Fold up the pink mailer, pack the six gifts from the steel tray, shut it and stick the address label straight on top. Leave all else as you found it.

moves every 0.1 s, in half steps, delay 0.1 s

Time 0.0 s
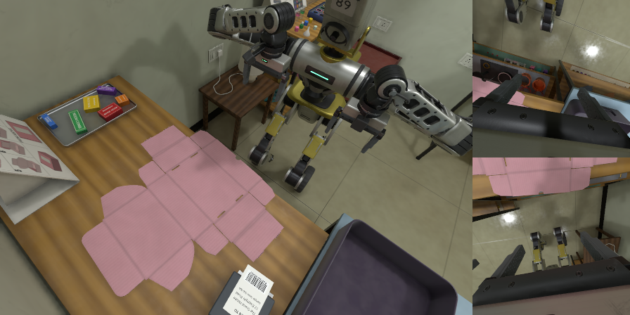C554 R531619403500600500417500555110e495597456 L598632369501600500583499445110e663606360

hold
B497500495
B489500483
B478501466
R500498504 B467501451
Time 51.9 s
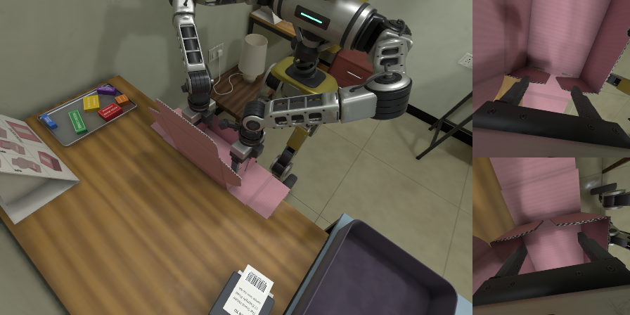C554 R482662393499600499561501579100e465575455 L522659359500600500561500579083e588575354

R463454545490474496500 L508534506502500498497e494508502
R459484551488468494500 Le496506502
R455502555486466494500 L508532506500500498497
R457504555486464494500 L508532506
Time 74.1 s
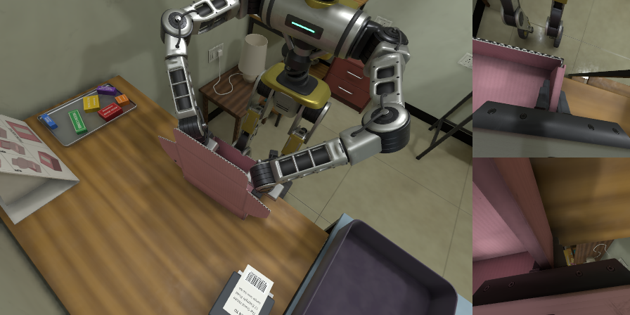C554 R492675375520593532415500553009e464589422 L542675342521592532584499446009e590585340

B546501530
B533501522
B517501512
hold
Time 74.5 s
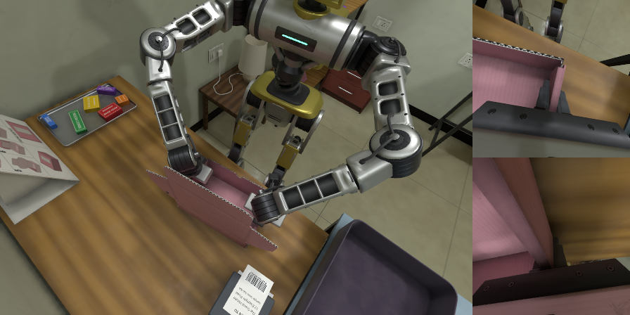C554 R489676353517593533411500546009e457589395 L542675325519592534588499453009e590585325

R500498504
hold
hold
hold
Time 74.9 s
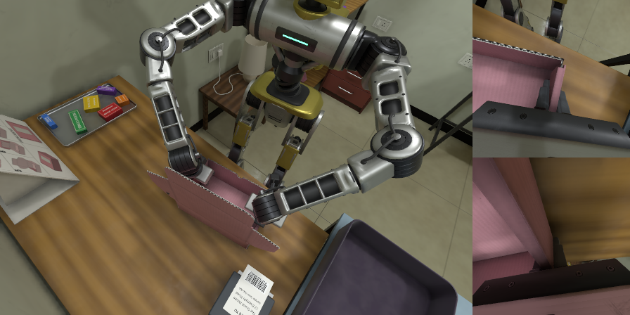C554 R489675354517593533411500546009e457589394 L543675325519592534588499453009e591585324

L500500500
R500498500
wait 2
R500500500500500500526 L500500500500500500526
hold
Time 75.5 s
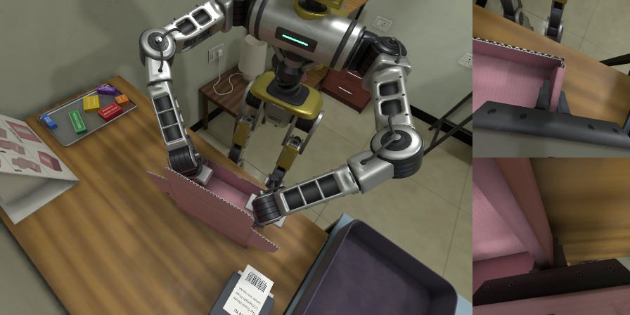C554 R489675353517593533411500546009e457589394 L542675325519592534588499453009e590585324

hold
hold
hold
hold
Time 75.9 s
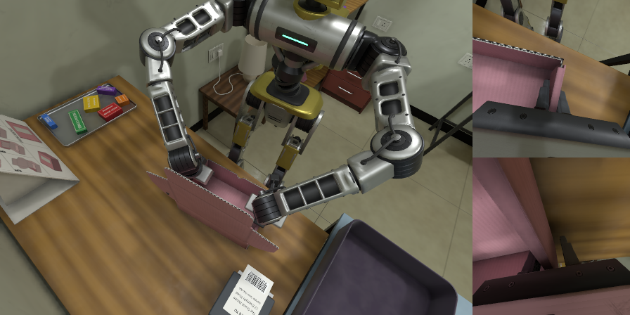C554 R489675353517593533411500546035e457589394 L542675325519592534588499453021e590585324

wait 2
R500496500 L500496500
R500480500 L500480500
R500458500498500500500 L500458500498500500500
R500438500490500504500 L500438500490500504500
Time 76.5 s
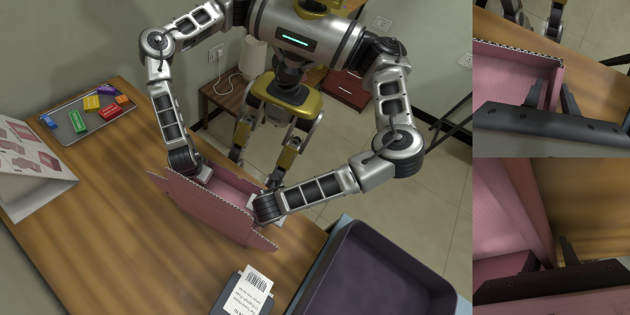C554 R489674353517593533411500546035e457588394 L542673325519592534588499453035e591584324

R498426500482500510500 L506424496482496508500
R500420500476500513500 L524410479476484509500
R498416504476506513500 L539406463474468507500e578422506
R484410520484528512500 L539412457478454504500e572432512
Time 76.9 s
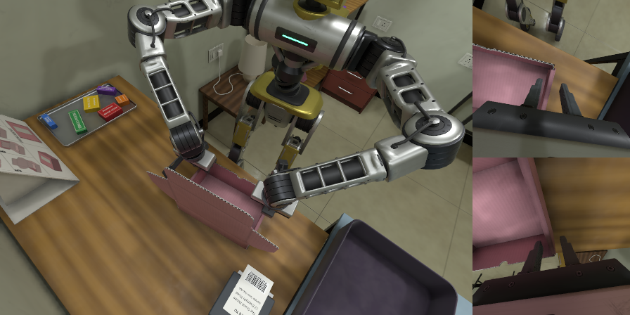C554 R489659353511597522411500546035e451576399 L544658323513596523591498458035e600572323

R471410537494550510500 L531422457488446500500e558450515
R463426547498560508500e466444569 L523436459498442498500e538470511
R461448547498562506500e470456571 L517446460502442498500
R461468547498562506500 L515452462504442496500
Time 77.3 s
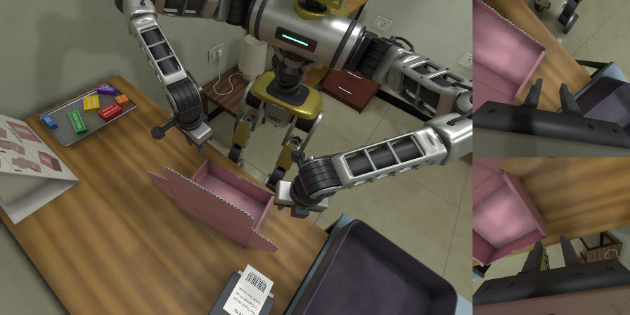C554 R484641360508599511430498571035e443563412 L551641314504599516600497495035e613560326

R463480547500562506500 L513452462506442496500
R463486547500560508500 L511450462506442498500
R463486547500560508500 L511450462504440498500
R463486549498562508500 L513452462504440496500e514496504
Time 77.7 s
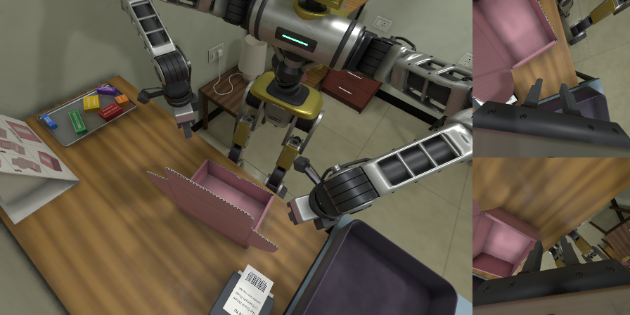C554 R476635370507600506468496595035e438558426 L554630306498598520593494537035e617557327

R463488547498562506500 L513450460504442496500
R461488545498560506500e486514568 L511450458504442498500
R461488545498560508500e488520568 L505444452504444498500
R459488547498562508500e492520568 L493436438504454498500
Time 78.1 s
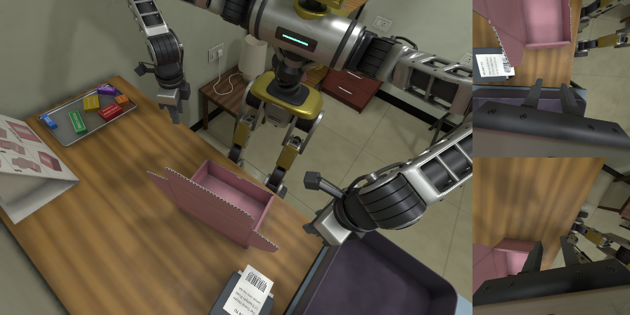C554 R468632380504600502513497599035e434559441 L557619297491597521568491573035e620556328

R463490543500556506500e493528560 L480432426502466498500
R477494525500534504500e495522538 L474444431502482498500
L475460447500494500500
L483480470
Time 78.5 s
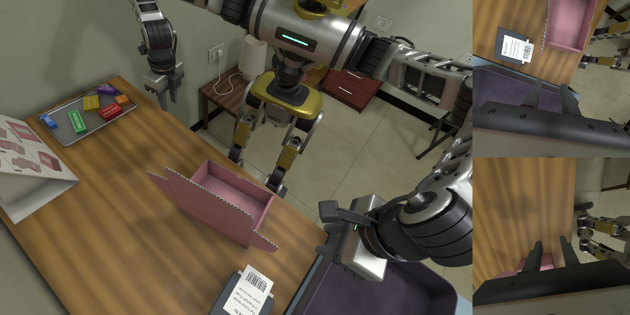C554 R461630388500600500549500587035e433564454 L554606283487597521546487588035e608554327

R502500500 L496494490
hold
hold
hold
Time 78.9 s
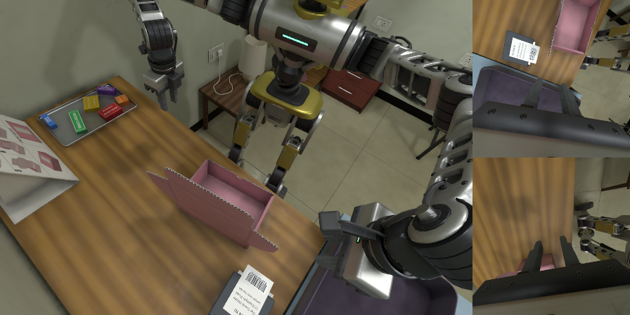C554 R461630388499600500549500587035e433564454 L552603280486597520546488588035e602554327

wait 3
B500500501
B500500510
B500500525
L504500500 B500500542
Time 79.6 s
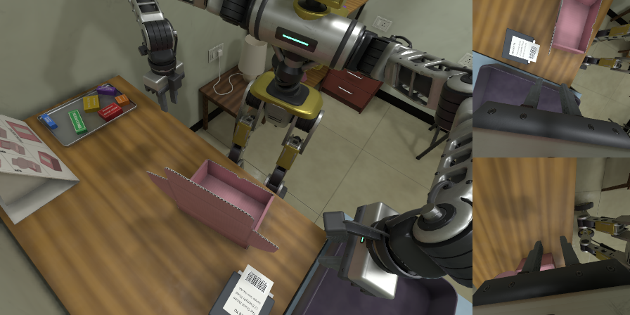C554 R461630386500600500547500588035e432564452 L555603280486597520544488589035e603554327

R502500498 B500500556
L504500500 B500500565
B500500568
L502500500 B500500567
